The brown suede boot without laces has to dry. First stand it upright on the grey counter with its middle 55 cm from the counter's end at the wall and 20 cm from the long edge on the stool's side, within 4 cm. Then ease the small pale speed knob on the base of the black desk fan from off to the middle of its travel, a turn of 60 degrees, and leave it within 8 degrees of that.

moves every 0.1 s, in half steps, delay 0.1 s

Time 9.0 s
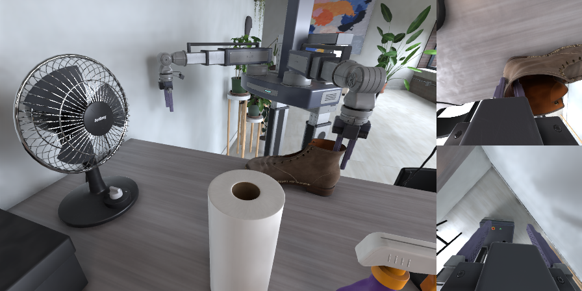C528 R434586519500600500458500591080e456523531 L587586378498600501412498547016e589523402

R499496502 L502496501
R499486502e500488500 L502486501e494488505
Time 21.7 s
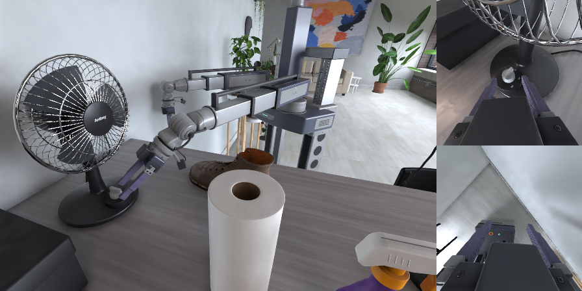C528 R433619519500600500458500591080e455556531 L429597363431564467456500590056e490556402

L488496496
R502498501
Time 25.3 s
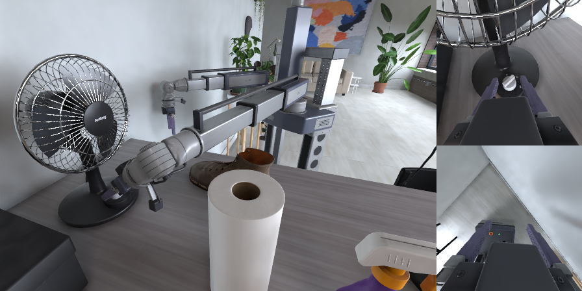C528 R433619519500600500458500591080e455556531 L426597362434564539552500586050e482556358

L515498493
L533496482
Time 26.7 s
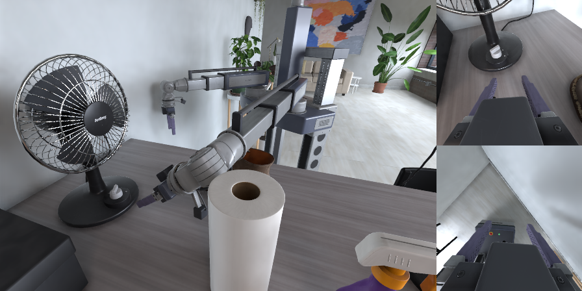C528 R433619519500600500458500591080e455556531 L452597357434564539552500586056e506556354

hold
hold
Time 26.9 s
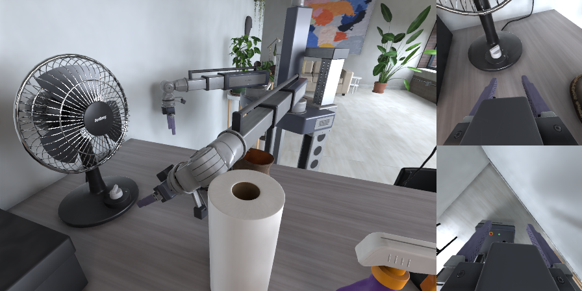C528 R434619519500600500458500591080e455556531 L452597357434564539552500586056e506556354

hold
hold
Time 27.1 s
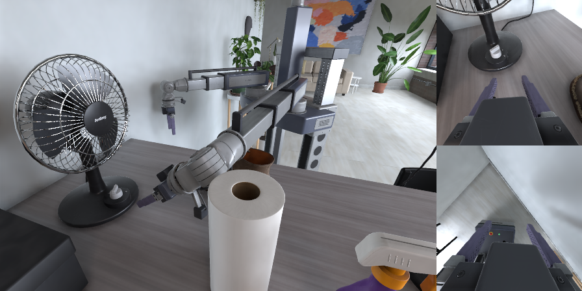C528 R434619519500600500458500591080e455556531 L452597357434564539552500586056e506556354

hold
hold
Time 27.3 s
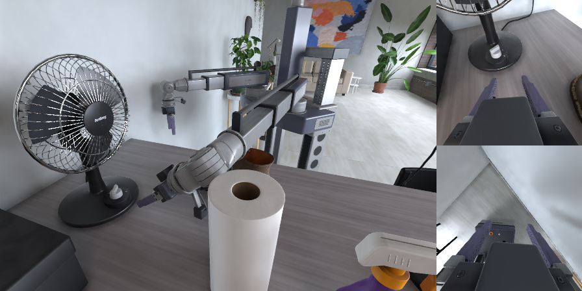C528 R434619519500600500458500591080e455556531 L452597357434564539552500586056e506556354

hold
hold
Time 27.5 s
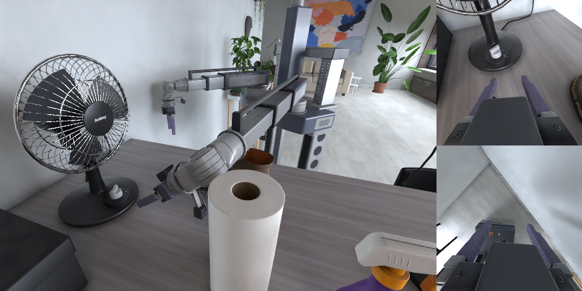C528 R434619519500600500458500591080e455556531 L452597357434564539552500586056e506556354

hold
hold
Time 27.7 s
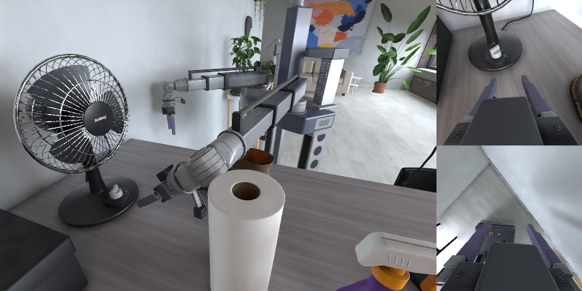C528 R434619519500600500458500591080e455556531 L452597357434564539552500586056e506556354

hold
hold
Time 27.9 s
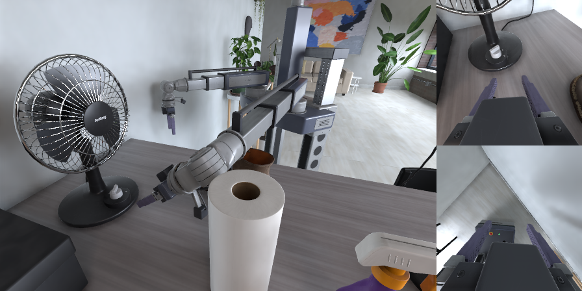C528 R434619519500600500458500591080e455556531 L452597357434564539552500586056e506556354

hold
hold
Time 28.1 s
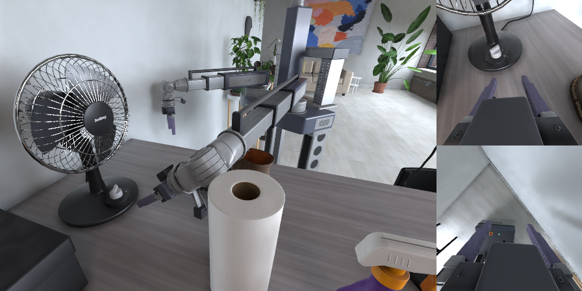C528 R433619519500600500458500591080e455556531 L452597357434564539552500586056e506556354

hold
hold
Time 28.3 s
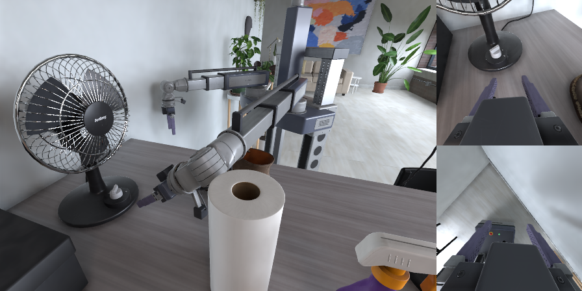C528 R433619519500600500458500591080e455556531 L452597357434564539552500586056e506556354

hold
hold
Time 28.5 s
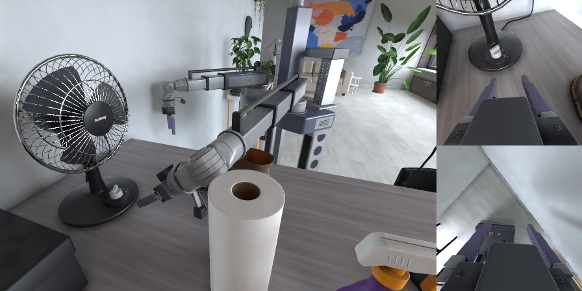C528 R433619519500600500458500591080e455556531 L452597357434564539552500586056e506556354

hold
hold
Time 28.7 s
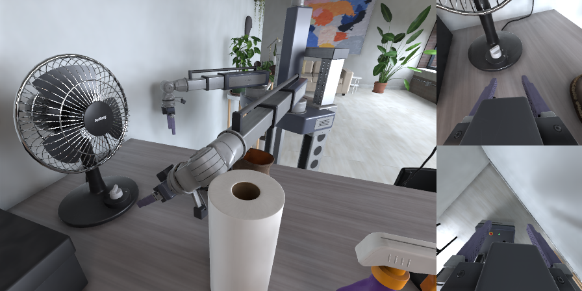C528 R433619519500600500458500591080e455556531 L452597357434564539552500586056e506556354

hold
hold
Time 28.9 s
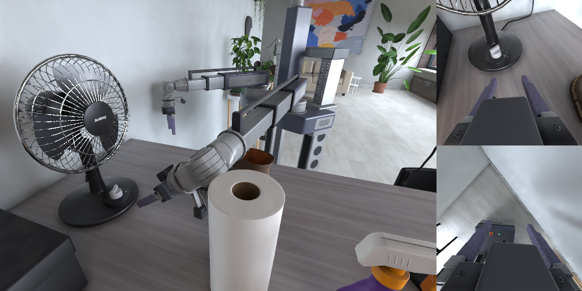C528 R433619519500600500458500591080e455556531 L452597357434564539552500586056e506556354

hold
hold
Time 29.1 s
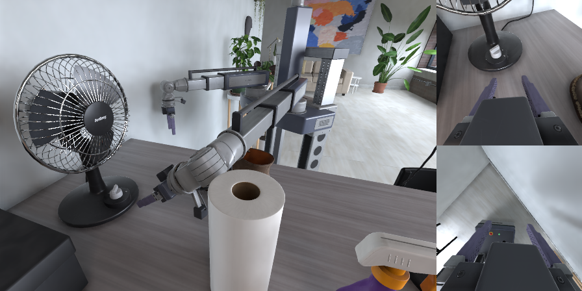C528 R433619519500600500458500591080e455556531 L452597357434564539552500586056e506556354

hold
hold
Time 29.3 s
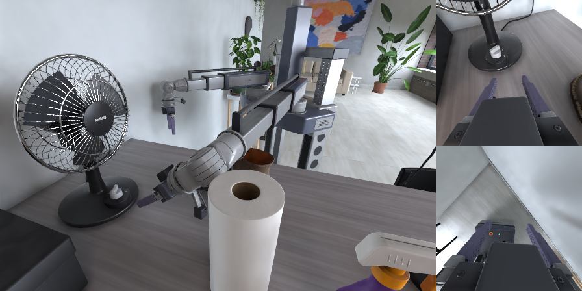C528 R434619519500600500458500591080e455556531 L452597357434564539552500586056e506556354

hold
hold
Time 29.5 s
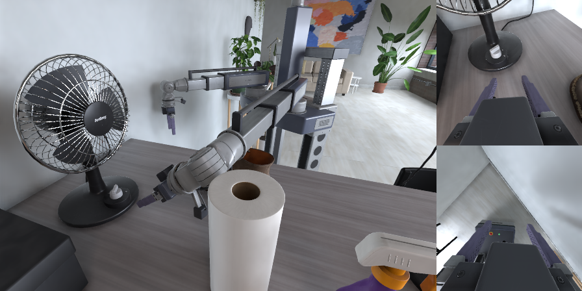C528 R433619519500600500458500591080e455556531 L452597357434564539552500586056e506556354

hold
hold
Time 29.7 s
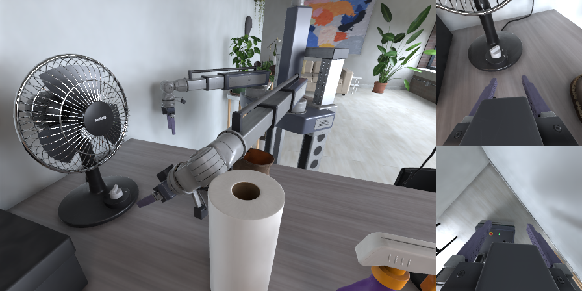C528 R433619519500600500458500591080e455556531 L452597357434564539552500586056e506556354

hold
hold
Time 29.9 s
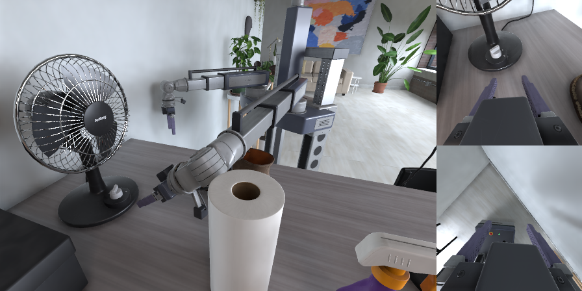C528 R433619519500600500458500591080e455556531 L452597357434564539552500586056e506556354

hold
